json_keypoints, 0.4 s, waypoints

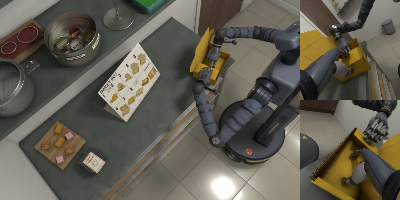R 445 12 837, 0 1 -100, -24 97 1, 72, tips 17 4 124, 21 90 126, 4 91 125, -12 31 64, -21 38 54. L 402 167 889, 9 -38 -92, -20 90 -39, 52, tips 15 -39 124, 21 -106 124, 4 -106 126, -12 -107 122, -29 -100 104. Base. Camera 43 1029 2392, 34 -31 -89, -79 -61 -9
{"right": {"points": [444.3, 10.3, 956.8, 455.7, -32.6, 836.2, 433.6, 56.6, 837.4], "thumb": [17.4, 3.7, 123.6], "index": [21.2, 90.3, 125.5], "middle": [3.7, 90.9, 125.2], "ring": [-11.9, 31.2, 64.4], "little": [-20.9, 37.5, 54.3]}, "left": {"points": [391.1, 212.4, 999.8, 394.7, 199.2, 875.3, 409.0, 134.5, 903.3], "thumb": [14.9, -39.2, 124.1], "index": [20.8, -106.0, 124.1], "middle": [3.9, -106.3, 125.7], "ring": [-12.2, -107.3, 121.7], "little": [-28.7, -100.3, 103.9]}, "base": [0.0, 0.0, 0.000]}

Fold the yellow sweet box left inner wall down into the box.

{"right": {"points": [445.3, 10.6, 951.3, 456.3, -34.1, 831.3, 433.8, 55.4, 831.4], "thumb": [18.0, 3.4, 123.6], "index": [20.7, 90.7, 124.9], "middle": [4.7, 90.9, 125.1], "ring": [-12.1, 31.6, 64.2], "little": [-20.5, 37.1, 55.0]}, "left": {"points": [392.6, 212.3, 998.6, 396.1, 198.8, 874.3, 410.3, 134.9, 901.9], "thumb": [15.1, -39.5, 124.3], "index": [20.9, -105.5, 124.7], "middle": [2.5, -104.2, 124.2], "ring": [-12.2, -106.6, 121.7]}, "base": [0.0, -0.1, 0.001]}
